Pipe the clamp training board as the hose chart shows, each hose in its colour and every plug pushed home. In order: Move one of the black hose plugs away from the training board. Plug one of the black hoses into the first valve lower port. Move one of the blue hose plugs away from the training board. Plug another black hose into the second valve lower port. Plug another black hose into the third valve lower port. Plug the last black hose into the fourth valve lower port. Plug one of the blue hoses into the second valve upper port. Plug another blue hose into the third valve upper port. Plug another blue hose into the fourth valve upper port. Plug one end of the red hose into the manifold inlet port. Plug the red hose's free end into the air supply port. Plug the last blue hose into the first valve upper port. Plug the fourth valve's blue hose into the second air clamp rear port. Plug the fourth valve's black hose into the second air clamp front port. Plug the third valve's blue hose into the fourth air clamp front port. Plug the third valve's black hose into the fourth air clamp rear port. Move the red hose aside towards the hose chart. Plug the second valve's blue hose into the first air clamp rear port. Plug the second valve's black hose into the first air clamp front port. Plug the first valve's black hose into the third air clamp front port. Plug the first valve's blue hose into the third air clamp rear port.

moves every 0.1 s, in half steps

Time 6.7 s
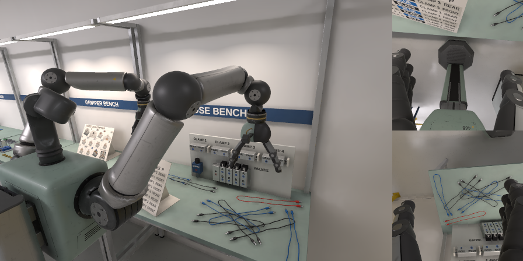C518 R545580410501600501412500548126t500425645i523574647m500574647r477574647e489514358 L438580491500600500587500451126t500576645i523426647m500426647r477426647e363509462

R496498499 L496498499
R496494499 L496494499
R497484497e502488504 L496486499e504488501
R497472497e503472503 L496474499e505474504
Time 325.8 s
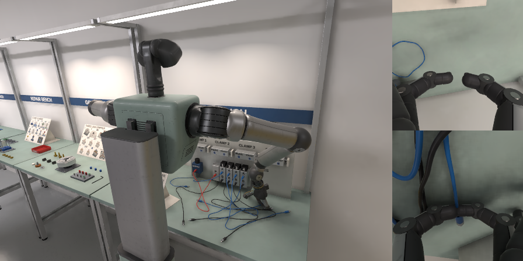C518 R586697505522597514469494595000t500492626i523601630m500504628r477589639e597576446 L417645596507600505434500575012t500515629i523397629m500486630r477397629e355554553

Rm500485491r500493504
Ri500494505r500493504
Rr500494503
Rt500510495i500494505r500494503
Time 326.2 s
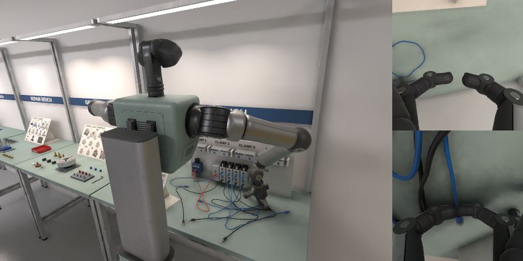C518 R586697505522597514469494595000t500492626i523600631m500504628r477584642e597576446 L417645596507600505434500575012t500515629i523397629m500486630r477397629e355554553

R502502495i500494505r500494503
R502492495i500494505
R502478495m500484489r500495503
R500458496i500494505r500496502
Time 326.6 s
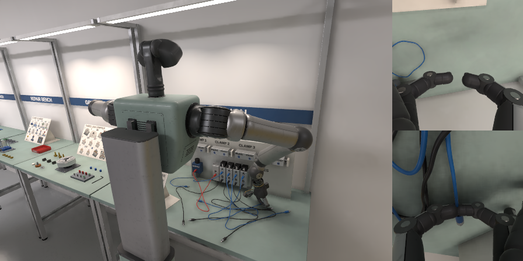C518 R586695504522597513469494595000t500492627i523596635m500504629r477580644e597575445 L417645596506600505434500575012t500515629i523397629m500486630r477397629e355554553

R500440496499498498500t500507496i500493505m500488493r500497501e510466492
R498422492499494498500t500504499i500493505m500493497e512458484
R495406491500492500500e513452474
R494402490498490501500t500505498i500496502m500492496
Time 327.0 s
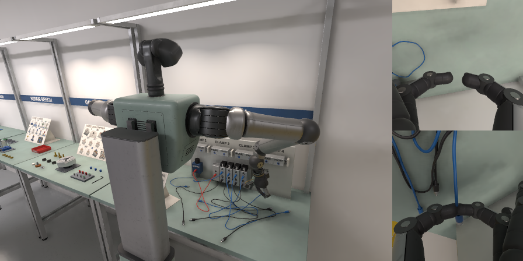C518 R585675503522596514464494593000t500492628i523589640m500504630r477577645e600566440 L417645596507600505434500575012t500515629i523397629m500486630r477397629e355554553

R496400489497490499500t500507496i500498501m500490493r500501500
R496402489497490499500t500508495i500498501m500488492
R494402489500490500500t500509494i500496502m500486490
R494400489500490500500t500510494m500484489
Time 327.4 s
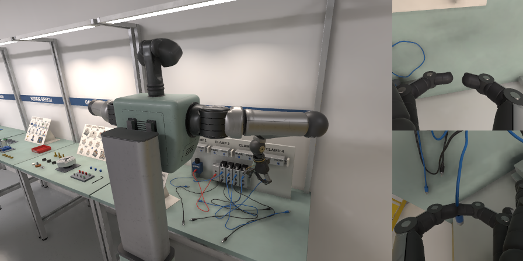C518 R584654501521596516457495590000t500492628i523585642m500504630r477578645e602557432 L417645596507600505434500575012t500515629i523397629m500486630r477397629e355554553

R493400488497490499500t500511493m500482488e503456485
R491400489497490499500i500497501e501446493
R489402492497488499500i500497501e499438494
R484400495497488499500i500497501m500482487e498432496
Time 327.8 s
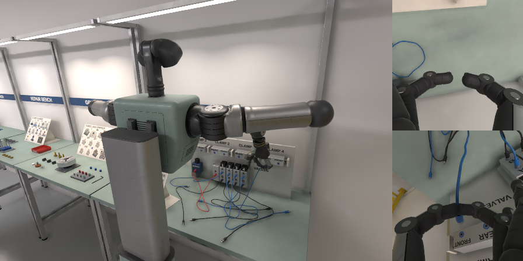C518 R582632499520596517449496586000t500492628i523581644m500504630r477578645e602545427 L417645596507600505434500575012t500515629i523397629m500486630r477397629e355554553

R477402496497488499500i500497501e492426507
R470406503497484499500e490420510
R459412509497482499500e485414518
R444426519498482501500e476410536
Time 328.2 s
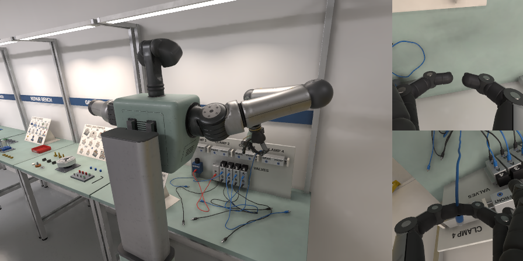C518 R575614500519596518440497580000t500492628i523578645m500504630r477578645e600529428 L417645596506600505434500575012t500515629i523397629m500486630r477397629e355554553

R433444528498480501500e468410554
R423468538497480499500t500510494i500499501m500484489e469428576
R418490546497482499500t500506496m500489493r500499501e468450595
R417508553498486501500t500505497i500498501m500491495e465468606
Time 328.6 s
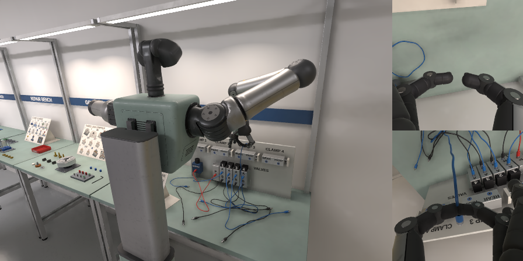C518 R557607510517597519428499569000t500492628i523578645m500504630r477578645e593513444 L417645596506600505434500575012t500515629i523397629m500486630r477397629e355554553

R423518559497490504500t500506497i500499500m500490494r500499500e462482608
R434528562497494504500e460498605
R440536565497498504500t500505497m500492495e456508602
R447544566496502505500t500506496i500501500m500490493r500501500e458522597
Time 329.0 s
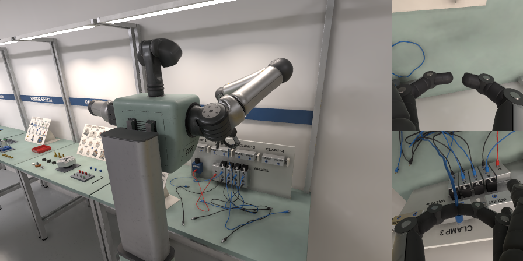C518 R542614525514598517426499567000t500492628i523577645m500504630r477577645e583511468 L417645596507600505434500575012t500515629i523397629m500486630r477397629e355554553

R453550565t500508495m500488492r500501500
R458554555501496502500t500509495m500486491
R461552542504486500500t500510494m500484489e476550559
R467540518510478497500t500511493m500483488e488540536
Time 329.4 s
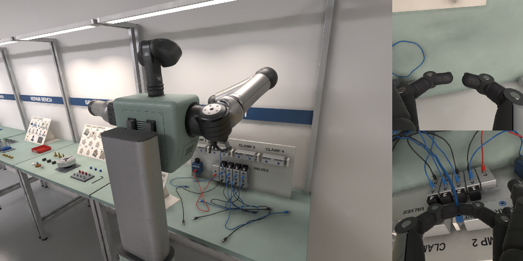C518 R533626537513598517422499563000t500492628i523578645m500504630r477578645e575519485 L417645597507600505434500575012t500515629i523397629m500486630r477397629e355554553

R470530503511470496500t500511492m500482487e491522521
R457528513507468496500t500510494m500484489e478518530
R444530531502470499500t500507496i500499500m500489493r500499500e462526546
R446530543499474498500t500505497m500491495e457522547
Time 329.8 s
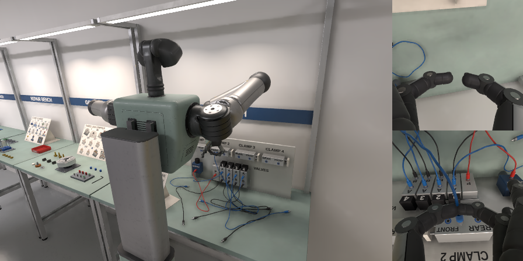C518 R523632542511597524410499543000t500492628i523577646m500504630r477577645e570524493 L417645596507600506434500575012t500515629i523397629m500486630r477397629e355554552

R460530543499482498500
R482528533500490500500i500501500r500501500
R500522521
R508510507
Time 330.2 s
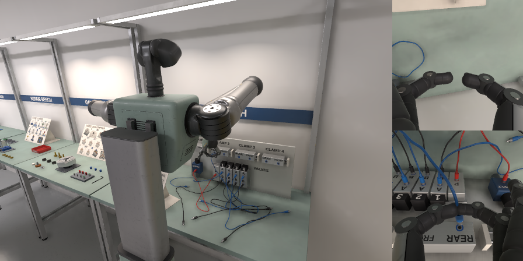C518 R519638549510597524407500537000t500492629i523578645m500504630r477578645e564529499 L417645596507600505434500575012t500515629i523397629m500486630r477397629e355554553

hold
R501498497500500500500
hold
hold
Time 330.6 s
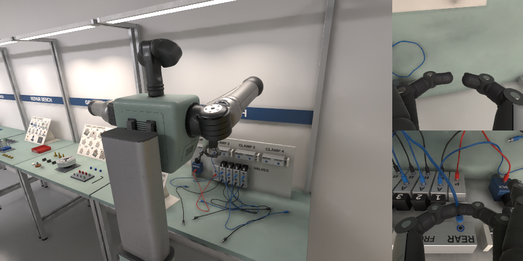C518 R520638549510597524407500537000t500492629i523578645m500504630r477578645e564529499 L417645596507600505434500575012t500515629i523397629m500486630r477397629e355554553

R503498505
R507498512
R508500514
R507502512
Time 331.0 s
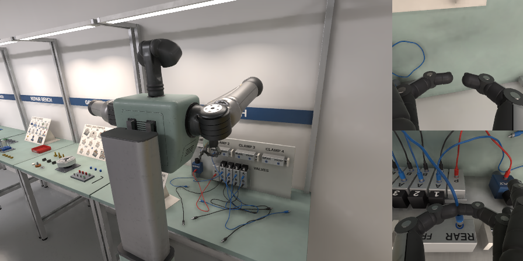C518 R521638553510597524407500537000t500492629i523578645m500504630r477578645e564530499 L417645596507600505434500575012t500515629i523397629m500486630r477397629e355554553

R508502510
R508500510
R507498508
Rt500507496m500489493
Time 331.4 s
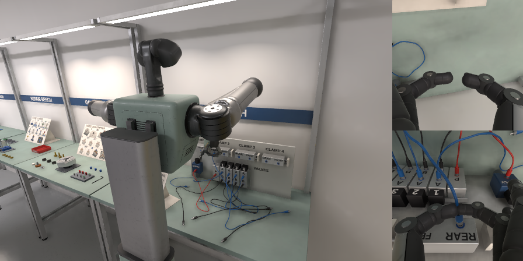C518 R521639554510597523407500537000t500492629i523578645m500504630r477578645e564530499 L417645596507600506434500575012t500515629i523397629m500486630r477397629e355554553

Rt500508495m500488492
Rt500509494m500486490
Rt500511493m500483488
R498494505t500512492m500482487
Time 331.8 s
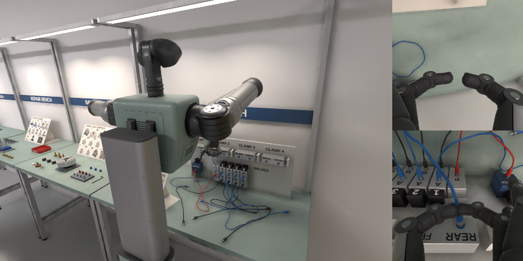C518 R522639554510597523407500537000t500492628i523578645m500504630r477578645e564531499 L417645596507600505434500575012t500515629i523397629m500486630r477397629e355554553

R495490507
R495490507
R496490509
R499490510
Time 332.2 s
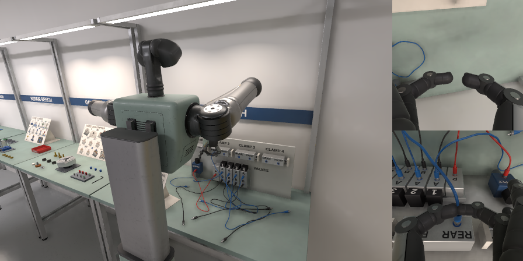C518 R520638554510597523407500537000t500492628i523578645m500504630r477578645e563530500 L417645596507600505434500575012t500515629i523397629m500486630r477397629e355554553

R504492511
R508494518
R513494523
R515494526
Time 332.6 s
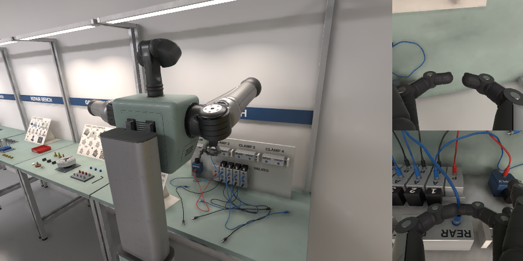C518 R520638555509597523407500537000t500492628i523578645m500504630r477578645e563530500 L417645596507600506434500575012t500515629i523397629m500486630r477397629e355554553

R516494530
R514494529
R512490530
R512490530
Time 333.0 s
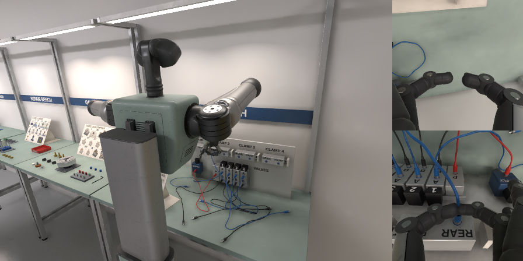C518 R521638556509597522407500537000t500492628i523578645m500504630r477578645e563531500 L417645595507600506434500575012t500515629i523397629m500486630r477397629e355554553

hold
hold
R512490525
R505492509e499488498
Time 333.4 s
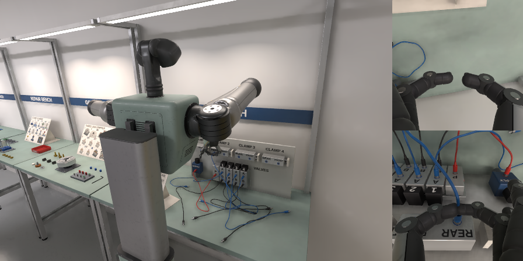C518 R521638556509597523407500537000t500492628i523578645m500504630r477578645e563531500 L417645596507600506434500575012t500515629i523397629m500486630r477397629e355554553

R499494494
R497494490t500507494i500507496m500488491r500507497
Rt500499498i500517490m500500497r500516490
Rt500493500i500517490m500508500r500518489
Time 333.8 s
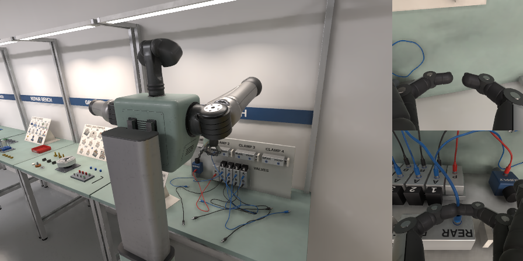C518 R521638556510597524407500537000t500492628i523584642m500504630r477584642e563530500 L418646597506600505434500575012t500515629i523397629m500486630r477397629e355554553

Rt500493501i500513491m500510501
Rt500493501i500512491m500509501r500511492
Rt500496501m500505501r500508494
Rt500499500m500501500
